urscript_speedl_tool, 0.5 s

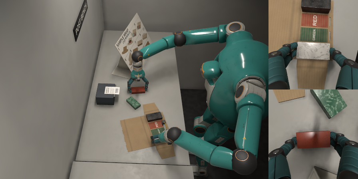R 37 1121 1013, 3 97 -26, -99 1 -10, 86, tips 0 -52 147, 12 51 147, -12 52 147. L 167 1116 650, -11 88 46, 97 -1 25, 86, tips 0 52 146, 12 -50 147, -12 -51 147. Base. Camera 1141, 1 74 67, 100 -1 0

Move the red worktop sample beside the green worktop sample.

speedl(in_tool([0.000, 0.000, 0.000, 0.00, 0.00, 0.00]), a=5) # right
rq_move(113) # right
set_thumb([0.000, 0.002, 0.000]) # right
set_index([0.000, -0.003, 0.000]) # right
set_middle([0.000, -0.003, 0.000]) # right
speedl(in_tool([-0.001, 0.000, 0.001, 0.00, 0.00, 0.00]), a=5) # left
rq_move(75) # left
set_thumb([0.000, 0.023, 0.000]) # left
set_index([0.000, -0.022, 0.000]) # left
set_middle([0.000, -0.018, 0.000]) # left
set_base([0.000, 0.000, 0.000])
